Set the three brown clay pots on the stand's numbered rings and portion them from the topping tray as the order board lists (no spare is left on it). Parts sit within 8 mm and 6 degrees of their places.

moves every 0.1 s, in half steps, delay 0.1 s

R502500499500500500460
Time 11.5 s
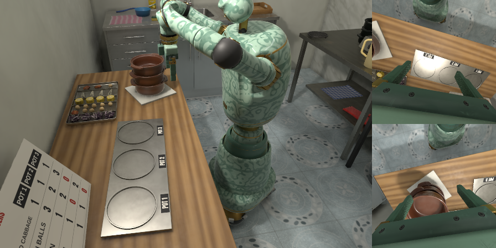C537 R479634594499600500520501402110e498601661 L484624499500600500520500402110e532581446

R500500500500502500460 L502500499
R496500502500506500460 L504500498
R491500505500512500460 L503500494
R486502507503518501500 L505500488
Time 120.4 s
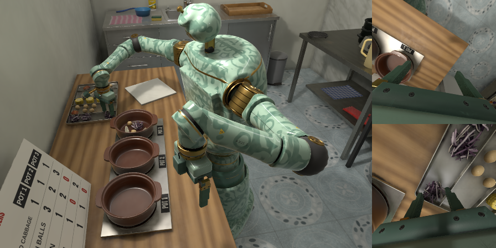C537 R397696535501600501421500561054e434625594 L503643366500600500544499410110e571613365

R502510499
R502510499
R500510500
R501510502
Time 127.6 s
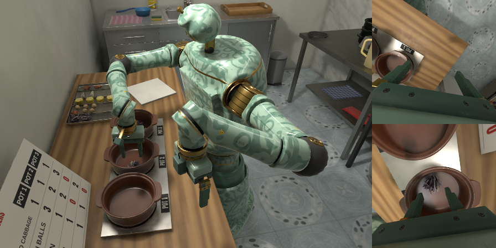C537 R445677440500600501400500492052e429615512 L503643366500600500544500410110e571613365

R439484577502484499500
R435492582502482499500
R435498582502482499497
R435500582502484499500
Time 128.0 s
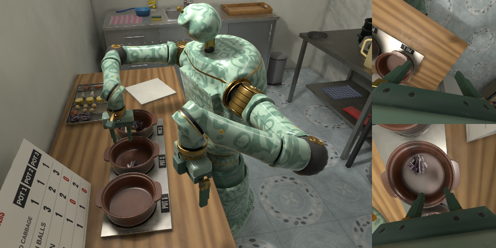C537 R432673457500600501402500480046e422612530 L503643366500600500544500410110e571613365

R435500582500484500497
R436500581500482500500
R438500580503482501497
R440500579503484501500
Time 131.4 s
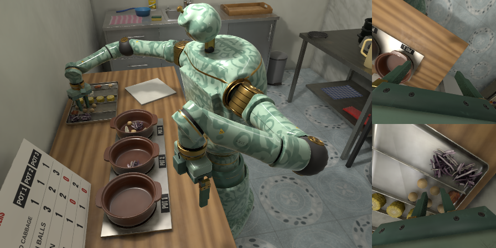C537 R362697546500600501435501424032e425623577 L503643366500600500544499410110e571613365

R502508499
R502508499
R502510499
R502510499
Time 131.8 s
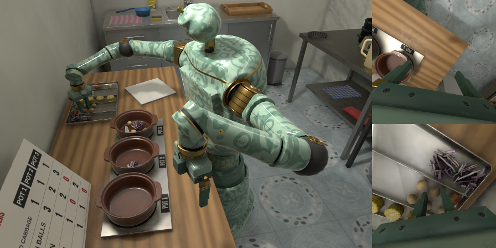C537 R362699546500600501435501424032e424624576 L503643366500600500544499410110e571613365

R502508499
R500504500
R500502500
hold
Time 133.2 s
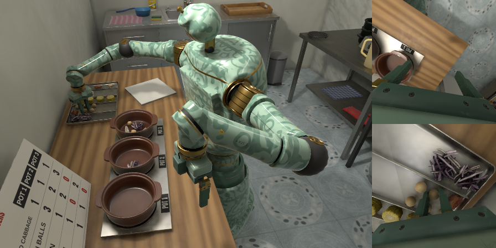C537 R362701546500600502435501424024e424625576 L503643366500600500544499410110e571613365

hold
hold
R502492499
R502480499
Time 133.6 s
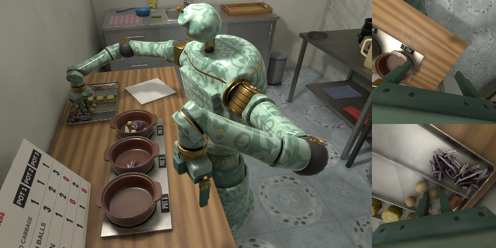C537 R362701546499600501435500424023e425625577 L503643366500600500544499410110e571613365

R500462500
R500444500
R502428495
R507418487
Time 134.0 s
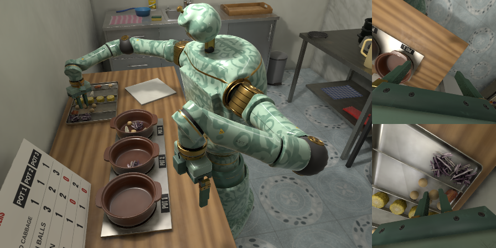C537 R362691546499600501435500424023e425621578 L503643366500600500544499410110e571613365

R525422471501502497500
R541436454501506497500
R551458439500506500500
R557476432500506500500
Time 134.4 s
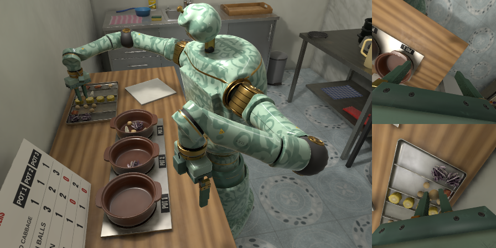C537 R368675537499600501433500425023e426613580 L503643366500600500545499410110e571613365

R561490427499508498500
R565498425499508498500
R565502425500508500500
R564500424500506500500
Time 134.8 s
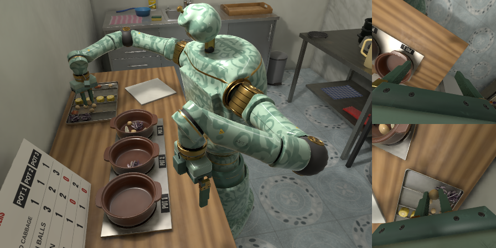C537 R383674519499600502429500430023e426611577 L503643366500600500544499410110e571613365

R564500424499506498500
R564500424499508498500
R565502423499508498500
R566502424499506498500
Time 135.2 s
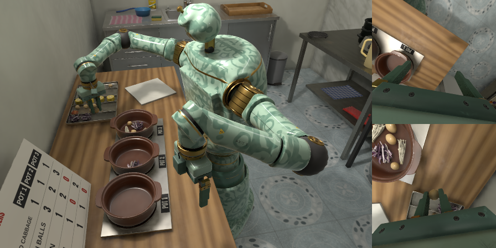C537 R395674504499600502425501433023e424611571 L503643366500600500544499410110e571613365

R565500423498506501500
R564500424498508501500e491494439
R562498424499508498500
R563496426499506498500
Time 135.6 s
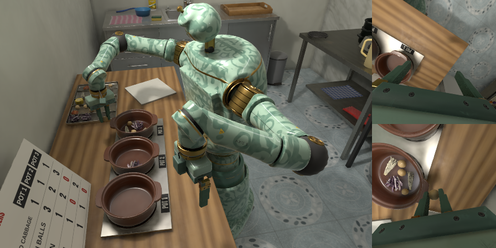C537 R410674487499600501422500438023e421611559 L503643366500600500544499410110e571613365

R563498426500506500500
R560498425500508500500
R561498423497508499500
R564502424497506499500
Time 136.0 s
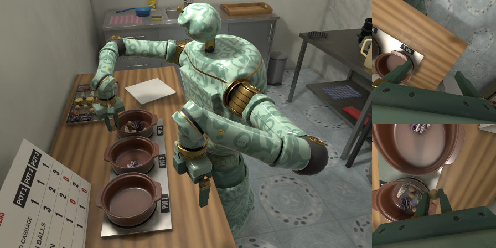C537 R425674468500600502418501443023e421611539 L503643366500600500544499410110e571613365

R561510427498506501500
R555524433500506500500
R538548453500504500500
R523566474498502501500
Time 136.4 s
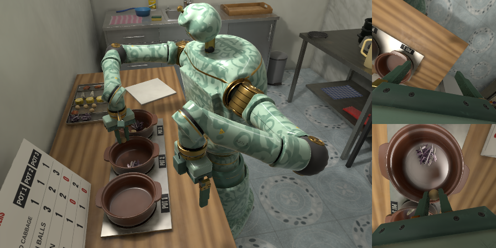C537 R436678454500600502416501446023e423613526 L503643366500600500545499410110e571613365

R508564489
R501552497
R501538502
R501528502
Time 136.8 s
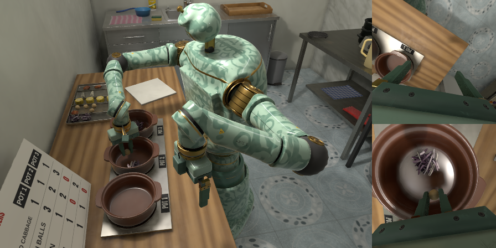C537 R438692452500600501415501447023e424622521 L503643366500600500544499410110e571613365

R501522502
R501516502
hold
R502502499
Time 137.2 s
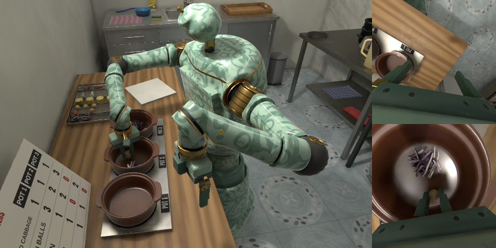C537 R438696452500600501415500447023e425625521 L503643366500600500545500410110e571613365

hold
hold
R501498502500502500510
hold
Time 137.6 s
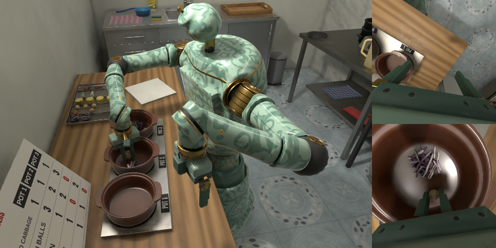C537 R438696452500600501415500447029e425625521 L503643366500600500545500410110e571613365

R501498502500500500500
hold
R500500500
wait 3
R501490502
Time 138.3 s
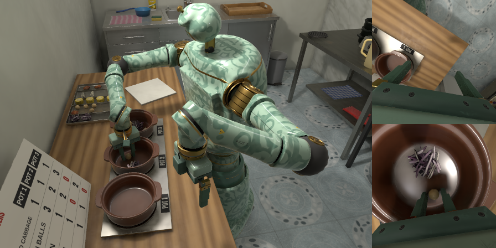C537 R438696452500600501415500447033e425625521 L503643366500600500544500410110e571613365

R501478502
R502462499
R501446502
R499430507
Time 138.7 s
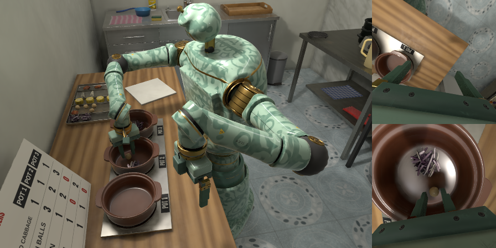C537 R438690452500600501415500447033e424620521 L503643366500600500544500410110e571613365

R492420515
R474434541500504500500
R457460568500508500500e482482573
R448482582502508499500
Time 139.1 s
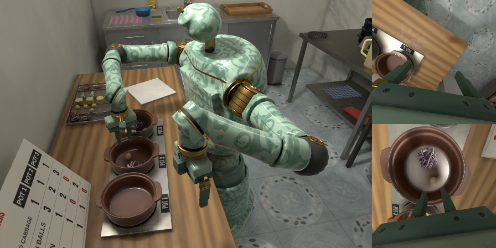C537 R434675458499600501414500449033e422612532 L503643366500600500544500410110e571613365

R445496585502508499500
R447500584502508499500
R447500584500508500500
R446500587500508500500
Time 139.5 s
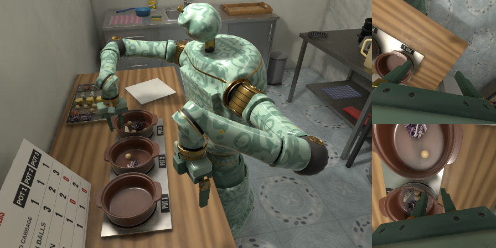C537 R424674474500600501411500454033e420611546 L503643366500600500545500410110e571613365

R445500588502508499500
R446500587502508499500
R448500586501508502500
R446500587501508502500
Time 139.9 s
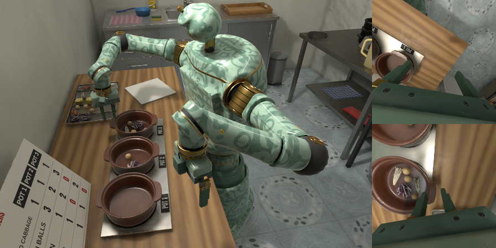C537 R410674496500600501408501460033e423611569 L503643366500600500544500410110e571613365

R446498587502508499500
R445498585502508499500
R447500584501508502500
R445500585501508502500
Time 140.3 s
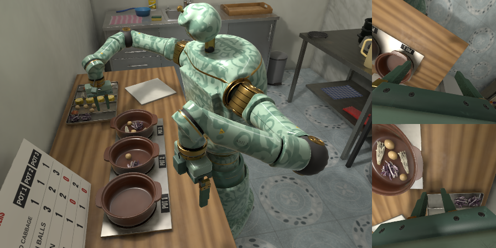C537 R398674515501600501406501465033e428612583 L503643366500600500544500410110e571613365

R445500585502508499500
R448500586502508499500
R448500586501510502500
R445504585501510502500
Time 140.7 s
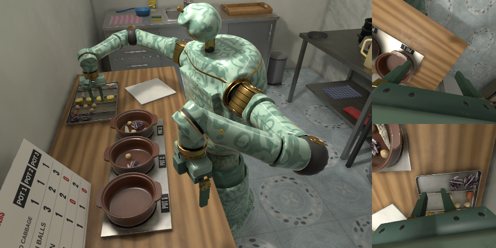C537 R388674532501600501404501470033e431613589 L503643366500600500544500410110e571613365

R446512583500508500500
R446528578500506500500
R451544571501506502500
R463562551501506502500
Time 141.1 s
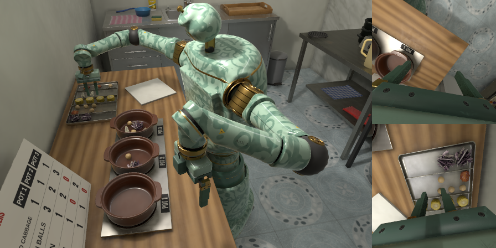C537 R376677551501600500403501477033e434615593 L503643366500600500544500410110e571613365

R479572529
R492568511
R500556500501500502500
R503540496
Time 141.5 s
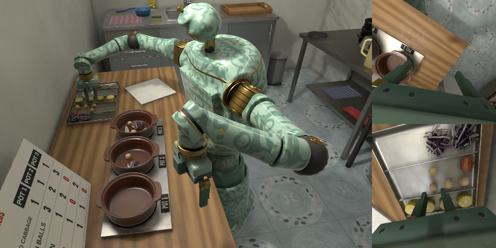C537 R370692559501600501402501479033e432621592 L503643366500600500544500410110e571613365

R502530499
R502522499
R502518499
R501510497
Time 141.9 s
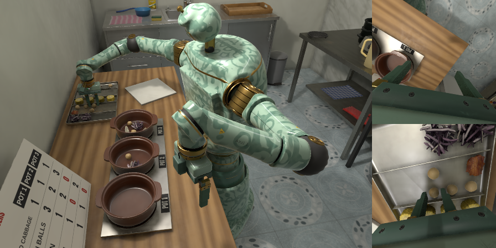C537 R371699558501600501402501479033e432624591 L503643366500600500544499410110e571613365

hold
hold
R501498502
R501498502500500500497
R500498500500500500496
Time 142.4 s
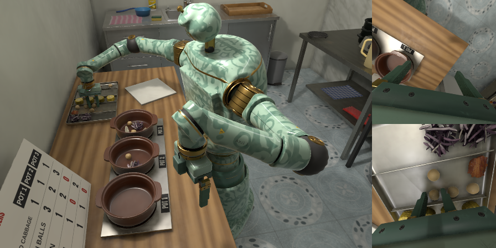C537 R371701558501600501402501479033e432624591 L503643366500600500544499410110e571613365

R500500500500500500497
hold
R501498502500500500497
hold
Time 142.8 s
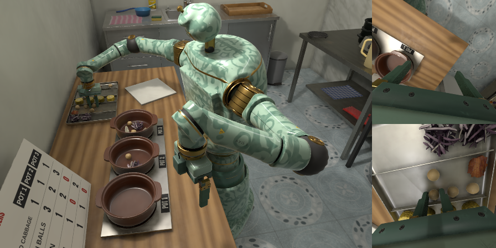C537 R371701558501600501402501479028e432625590 L503643366500600500544499410110e571613365

R502500499500500500497
R502500499
hold
hold
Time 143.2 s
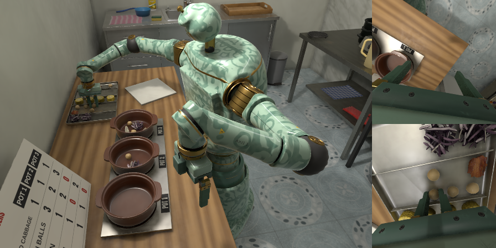C537 R371701558501600501402501479023e432624591 L503643366500600500544500410110e571613365

R501492502
R501482502
R503464501
R502446499
R504430495
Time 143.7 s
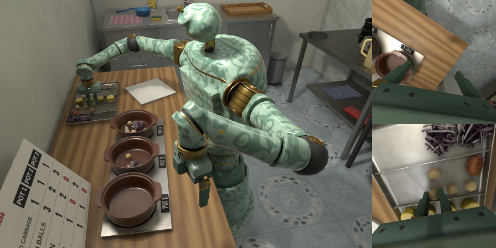C537 R371695558501600501402501479023e433622592 L503643366500600500544499410110e571613365

R510420488
R522424468500498500500
R535436446500494500500e502468499
R547456430502494499500
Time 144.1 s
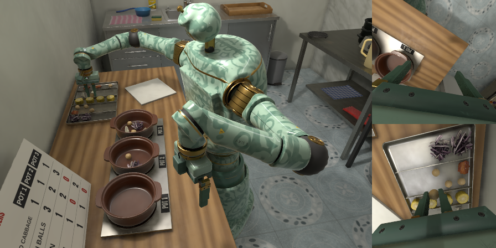C537 R374679553500600501402500478023e434615594 L503643366500600500545499410110e571613365

R553474420502494499500
R556488417499494498500
R556494418499494498500
R558500417499492498500
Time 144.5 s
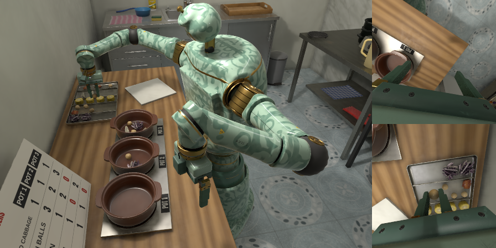C537 R386674535500600501404500473023e432613590 L503643366500600500544499410110e571613365

R558502417499492498500
R555500419499492498500
R553500420498494501500
R558502417498494501500
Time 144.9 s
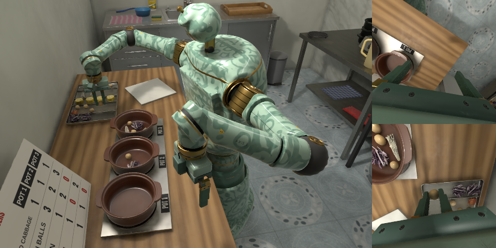C537 R396674519500600502405501468023e428612583 L503643366500600500544499410110e571613365

R560502416499492498500
R558500417499492498500
R555500419500494500500
R553500420498494501500
